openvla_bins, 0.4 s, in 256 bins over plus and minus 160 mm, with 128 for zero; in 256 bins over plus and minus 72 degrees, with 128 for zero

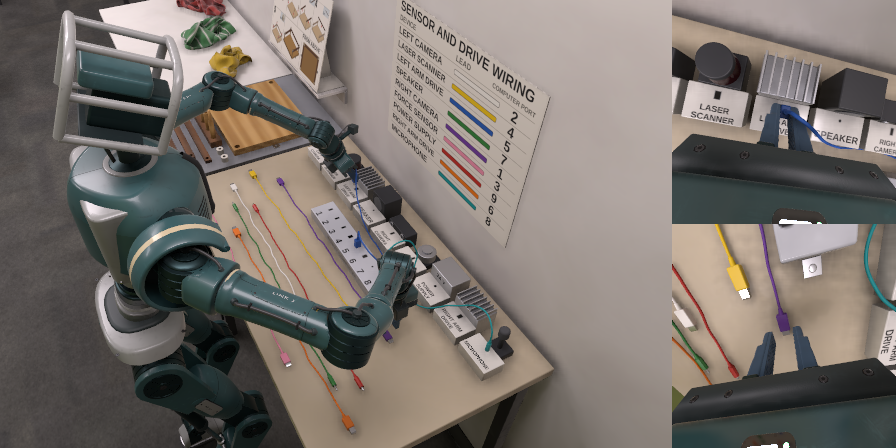R 127 243 1352, -1 73 68, 89 -31 34, 25. L 52 -146 1696, 44 46 77, 45 62 -64, 12. Base. Camera 1167, 0 -72 -70

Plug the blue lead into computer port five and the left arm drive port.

128 128 128 128 128 128 58 131 137 137 128 128 128 0 128 128 128
